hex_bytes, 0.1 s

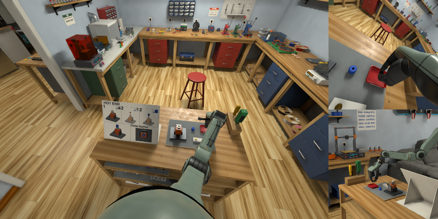R 327 787 611, -1 100 0, 28 1 96, 1, tips 20 43 148, 22 71 150, 8 54 75, -13 52 68. Base. Camera 865, 0 71 70, 100 0 0

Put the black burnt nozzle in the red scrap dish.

7E381183C7FD7FD88BFFD800800800800800800800800800800800800800800800
